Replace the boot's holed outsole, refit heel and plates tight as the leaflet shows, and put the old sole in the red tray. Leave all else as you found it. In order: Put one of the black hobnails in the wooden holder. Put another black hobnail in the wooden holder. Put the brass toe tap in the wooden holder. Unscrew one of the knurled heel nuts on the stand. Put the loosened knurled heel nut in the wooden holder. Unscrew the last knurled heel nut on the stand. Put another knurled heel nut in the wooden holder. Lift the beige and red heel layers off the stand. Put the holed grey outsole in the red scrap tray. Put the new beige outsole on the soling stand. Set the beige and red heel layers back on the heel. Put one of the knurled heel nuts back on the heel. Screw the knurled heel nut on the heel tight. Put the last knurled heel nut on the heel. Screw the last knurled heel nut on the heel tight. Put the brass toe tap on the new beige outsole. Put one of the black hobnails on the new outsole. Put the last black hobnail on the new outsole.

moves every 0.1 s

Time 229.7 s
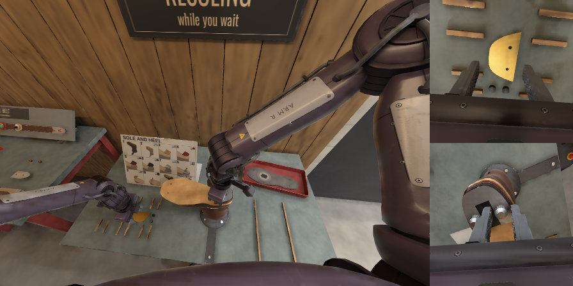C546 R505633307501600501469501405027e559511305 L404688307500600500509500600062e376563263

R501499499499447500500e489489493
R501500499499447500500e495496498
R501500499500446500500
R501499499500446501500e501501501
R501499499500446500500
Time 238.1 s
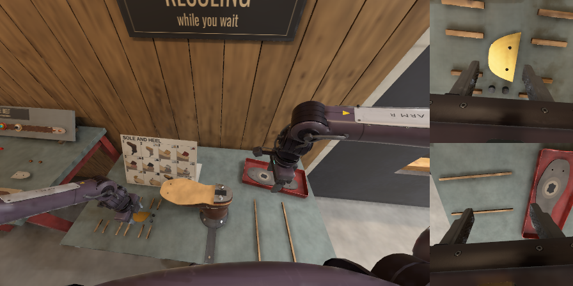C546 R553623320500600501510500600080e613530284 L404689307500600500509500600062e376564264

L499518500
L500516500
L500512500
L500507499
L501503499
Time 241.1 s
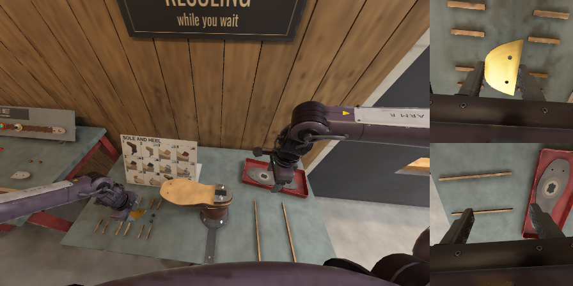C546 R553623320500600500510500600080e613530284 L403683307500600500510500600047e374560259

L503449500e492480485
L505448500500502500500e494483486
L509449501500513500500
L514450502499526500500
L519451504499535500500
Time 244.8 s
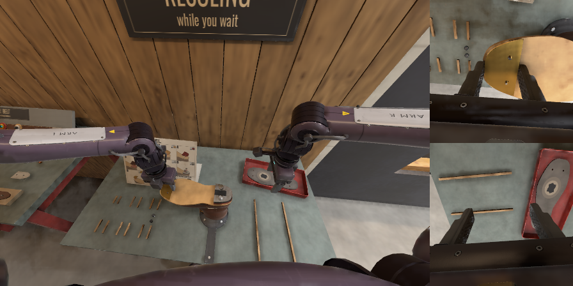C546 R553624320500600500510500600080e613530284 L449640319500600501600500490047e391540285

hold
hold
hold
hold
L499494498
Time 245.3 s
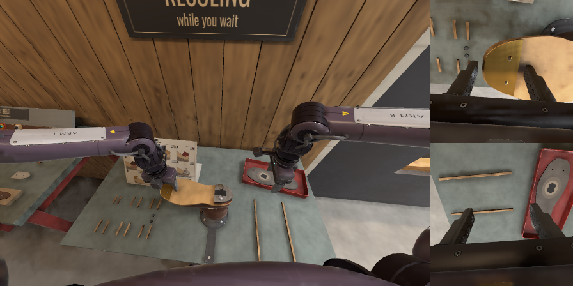C546 R553624320500600500510500600080e613530284 L449640319500600500600500490066e391540285

L498484498
L492481495500500500466
L483486489
L472493483
L461498478499500500500
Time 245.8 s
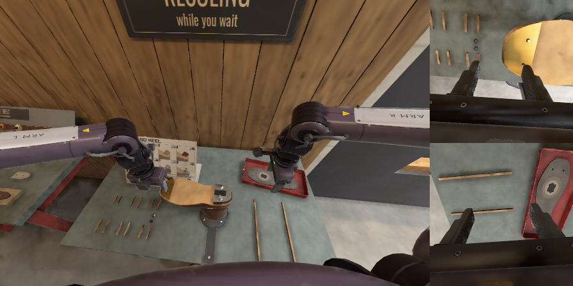C546 R553624320500600500510500600080e613530284 L440633314500600500600500490052e384538277

L458507476
L462519478
L470532481e487513477
L478541486e493517488
L484547490e496523495
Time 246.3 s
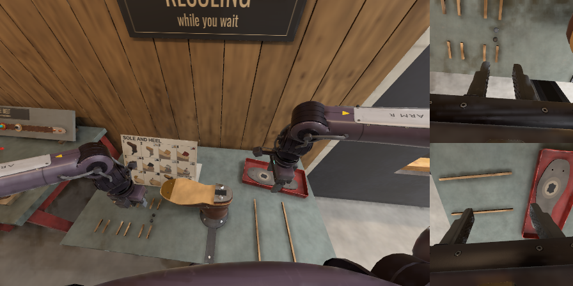C546 R553623320500600501510499600080e613530284 L423649304500600499600500490032e374545261

Re498500502 L488550492e499526498
L491550494e503524505
L494550496
L498550497
L500548499
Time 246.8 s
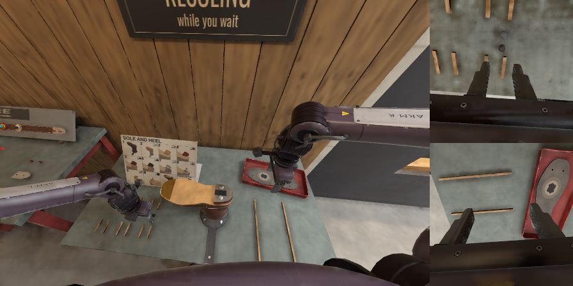C546 R553624320500600501510500600080e613530284 L419678302500600499600500490032e376558265

L501539499e510525511
L501527499
L501516499
hold
L500500499
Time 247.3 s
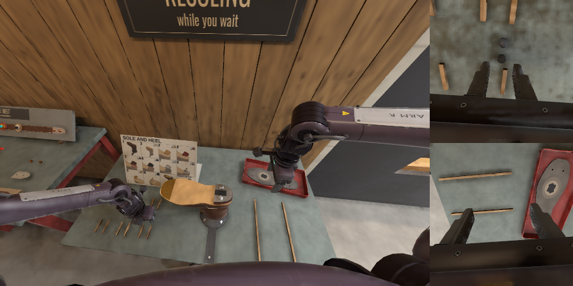C546 R553623320500600501510500600080e613530284 L420689302500600499600500490032e379566268

hold
hold
L500507500
L500514501
L501515500501500500500
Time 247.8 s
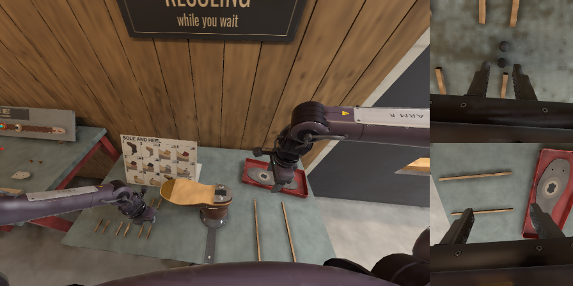C546 R553624320500600500510500600080e613530284 L419693302500600499600500491032e380568269

L500513500
L500511498
L500507499
L500503499
hold
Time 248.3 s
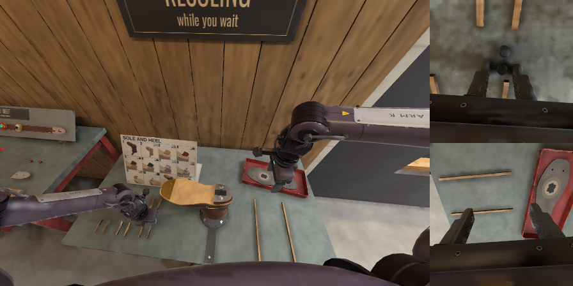C546 R553624320500600500510500600080e613530284 L419697302500600500600500491032e381570270

hold
L501499499500500500468
hold
hold
hold
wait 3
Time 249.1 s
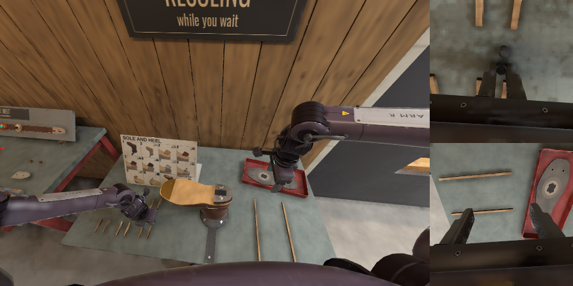C546 R553624320500600500510500600080e613530284 L420697302500600500600500491013e381570270

hold
L500495499
L500487499
L500482499
L500483499
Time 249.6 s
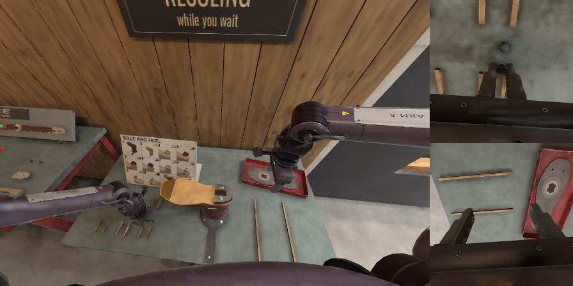C546 R553624320500600500510500600080e613530284 L420692302500600500600500490013e380568269

L500488499
hold
hold
hold
hold
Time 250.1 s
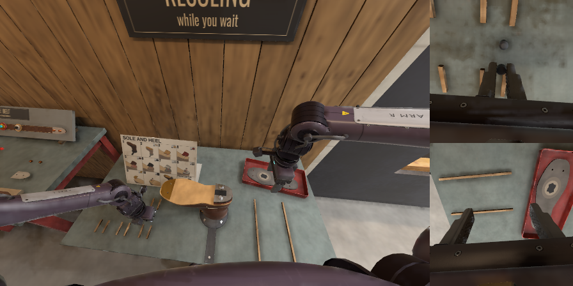C546 R553624320500600500510500600080e613530284 L419690302500600500600500491013e379567268

L501488499
L501475499
L500463500e492481492
L500455499
L501451499
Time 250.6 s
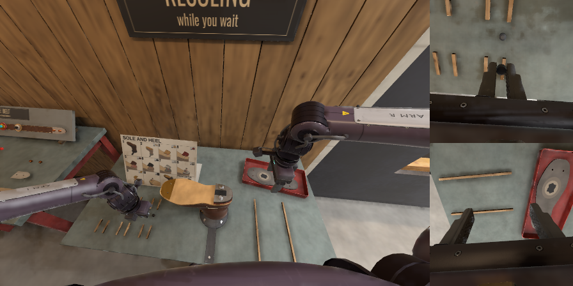C546 R553623320500600500510500600080e613530284 L420672302500600501600500490013e375559262

L504449500
L507449501
L510450502
L514451504
Re499501502 L517452505e505484512
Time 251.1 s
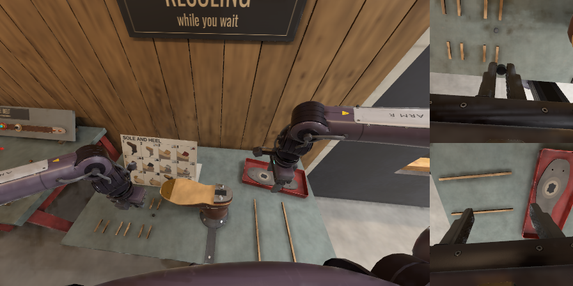C546 R553623320500600500510500600080e613530284 L424647304500600501600500490013e372551258

L524458508e511481523
L532467510e517474533
L540480512e526469542
L544491515e532474545
L539498513e530488538
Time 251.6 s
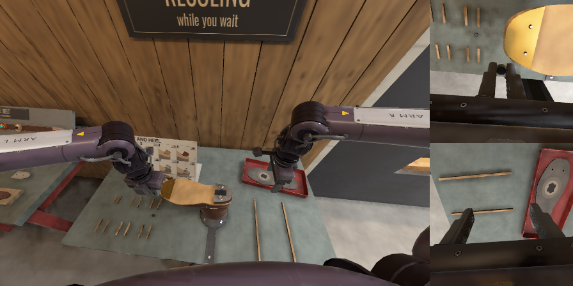C546 R553623320500600500510500600080e613530284 L442632310500600500600500491013e383537275

L531502510e524497528
L518508505
L508511501
L502507499
L499502499
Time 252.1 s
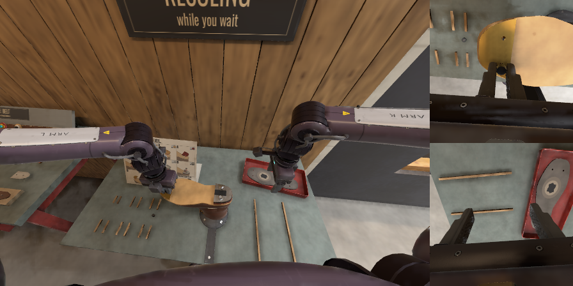C546 R553623320500600500510500600080e613530284 L452636313500600500600500491013e390538284

hold
hold
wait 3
L499500498
hold
hold
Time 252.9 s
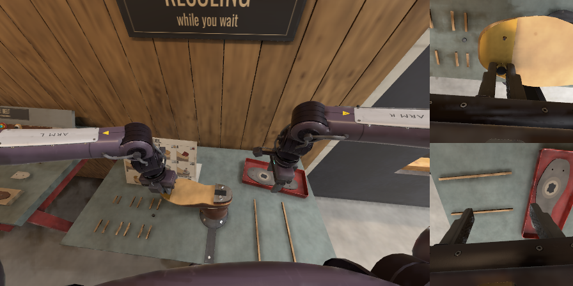C546 R553623320500600500510500600080e613530284 L451636313500600500600500490013e390538284

hold
L500500499
L500502500
L499504500
L499504499
L500503499
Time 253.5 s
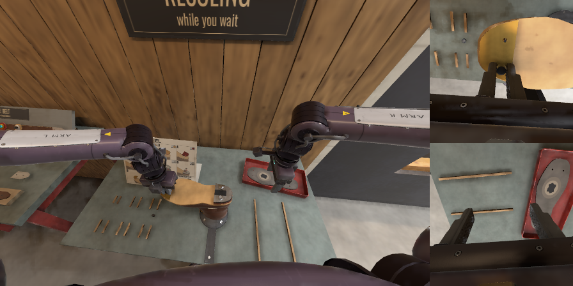C546 R553623320500600500510500600080e613530284 L451638314500600500600500491013e390539284

L500503499
L500503499
L500503498
L499503499
L499503499
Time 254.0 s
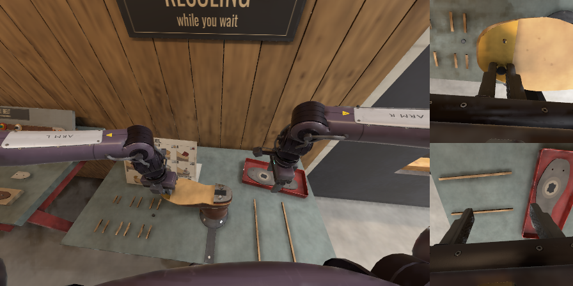C546 R553623320500600501510499600080e613530284 L451639314500600500600500491013e390540285

L499502499
L499499499
L499498499
hold
hold
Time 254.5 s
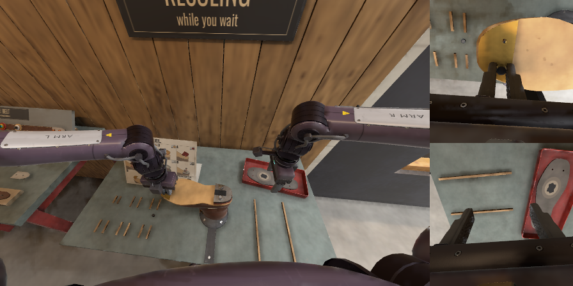C546 R553623320500600500510500600080e613530284 L451638314500600500600500490013e390539284

L499498499500500500519
hold
hold
hold
hold
hold
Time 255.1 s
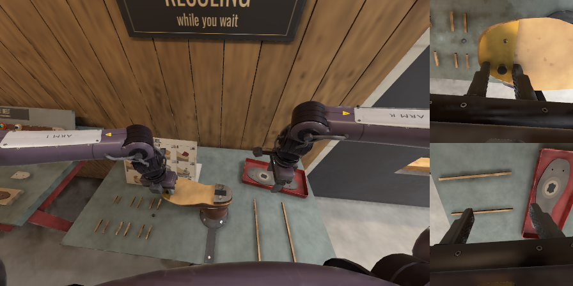C546 R553623320500600500510500600080e613530284 L451638314500600500600500491032e390539284

L500498498
L499490498
L496482498
L487484497
L477491495
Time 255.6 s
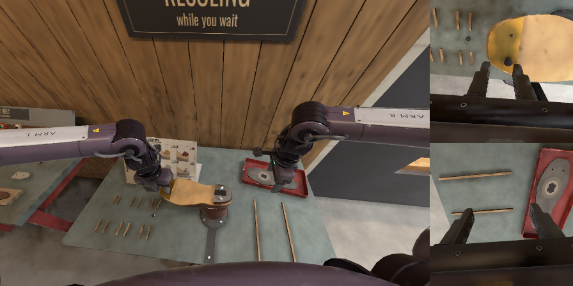C546 R553623320500600500510500600080e613530284 L447632313500600500600500490032e387537281

L464498494
L455505492e477504468
L458517492
L465529493
L474539495
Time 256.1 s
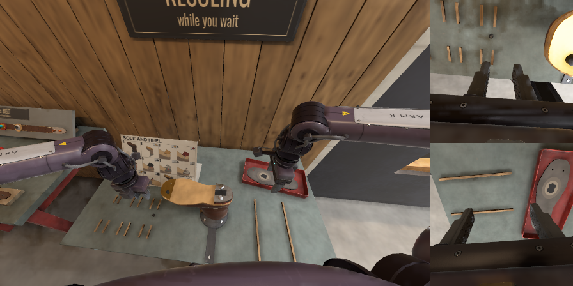C546 R553623320500600501510499600080e614530284 L428639310501600500600499490032e376542266

L481545497e497522498
L486549497
Re498500502 L490550497e503524506
L494550498e505525509
L497550498e509526513
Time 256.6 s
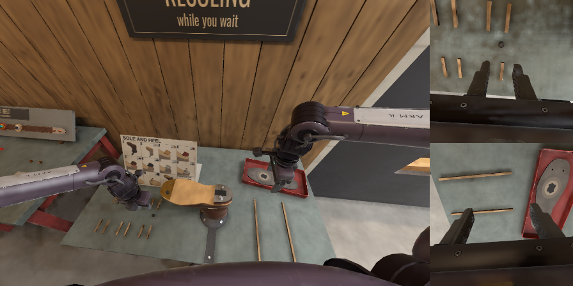C546 R553624320500600501510499600080e613530284 L420670309500600499600500491032e377555267

L499548499e511523515
L500543500e512521515
L501532500e511516513
L501521499
L501510499
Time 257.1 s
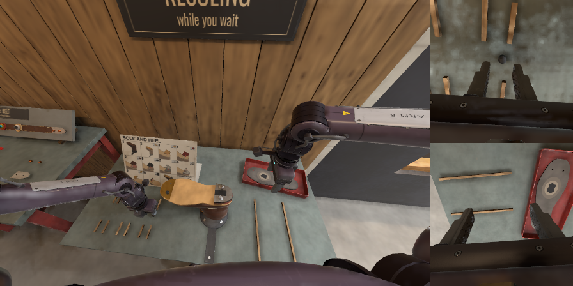C546 R553623320500600500510500600080e613530284 L420689309500600499600500490032e382564273

hold
L500499499
hold
L500500500
L500507500
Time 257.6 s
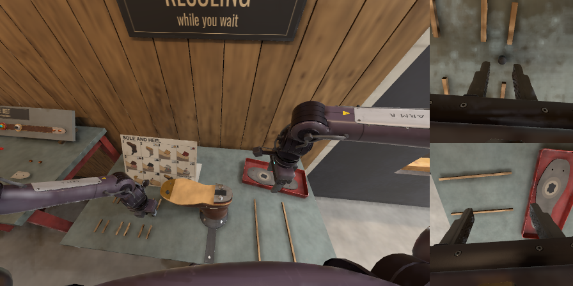C546 R553623320500600500510500600080e613530284 L420689309500600500600500491032e382565274

L501513499
L501515499
L500514500
L500510499
L500506499
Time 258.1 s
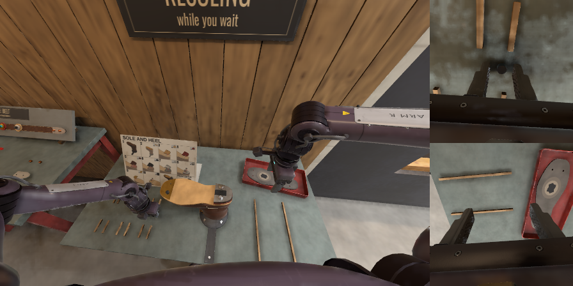C546 R553623320500600500510500600080e613530284 L420697309501600500600499491032e385569276

L500503499
hold
hold
L500499499500500501468
hold
hold
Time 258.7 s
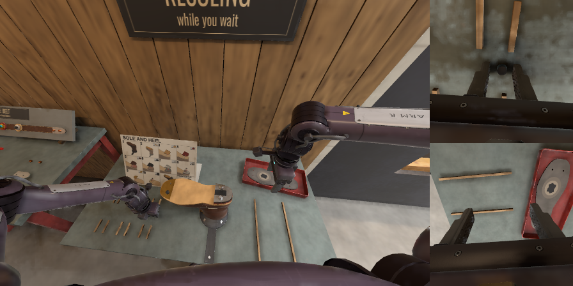C546 R553623320500600500510500600080e613530284 L420697309500600500600500491032e385570276

hold
hold
hold
L500498499
L500491499
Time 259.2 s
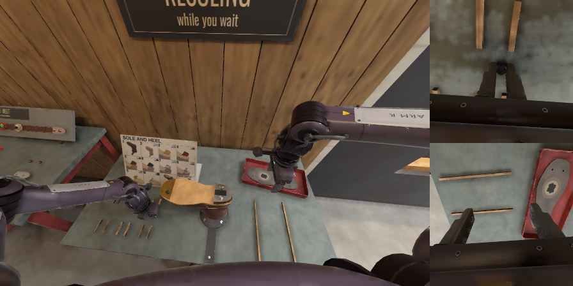C546 R553623320500600500510500600080e613530284 L420697309500600500600500490013e385569276

L500484499
L500483499
L500485499
L500491499
hold
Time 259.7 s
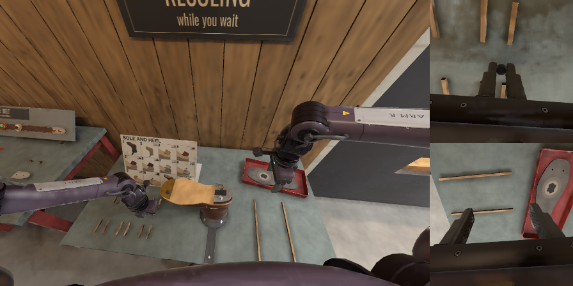C546 R553623320500600500510500600080e613530284 L420690309500600500600500491013e382565274

hold
L500488499
L500475499
L500463499
L501454499e489478488
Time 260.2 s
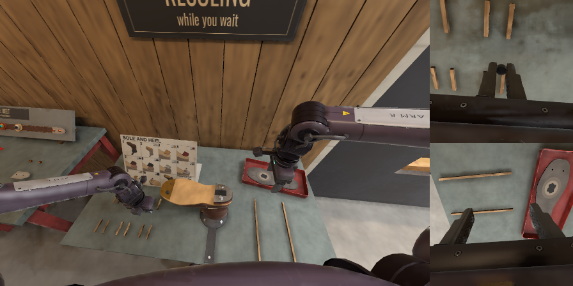C546 R553623320500600500510500600080e613530284 L420677309500600500600500491013e379561270

L502450500500500500500e491477489
L503449500e492479489
L507449502e494482493
L510450504e500484499
L514451505499500500500e502484504
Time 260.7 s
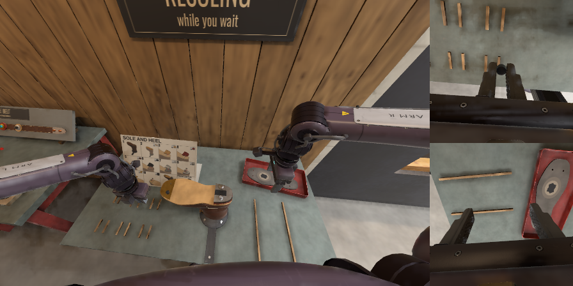C546 R553624320500600500510500600080e613531284 L424650311500600501600500490013e375550264

L518452507e505484509
L525459510e512483520
L533467513e520478530
L541480517e529475539
L544492519e533480540
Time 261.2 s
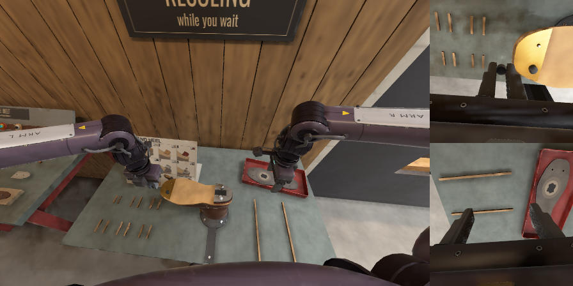C546 R553623320500600501510500600080e613530284 L441632318500600500600500490013e383539276

L539498517e531490534
L529502512e525499525
L517508507
L507511502
L502507500
